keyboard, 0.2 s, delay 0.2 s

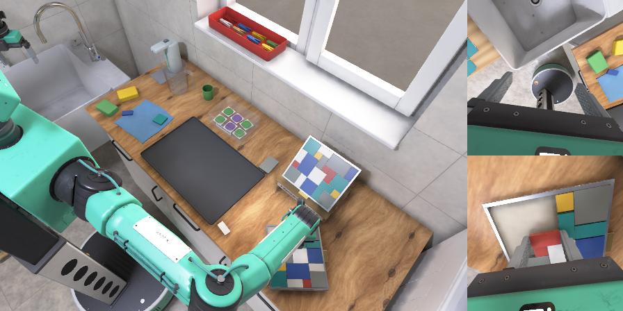R 203 1028 326, 0 100 0, 100 0 -1, 51. L -854 761 975, 0 100 0, 100 0 9, 110. Base. Camera 1065, 0 83 56, 100 0 0

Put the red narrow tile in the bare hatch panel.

R> z15
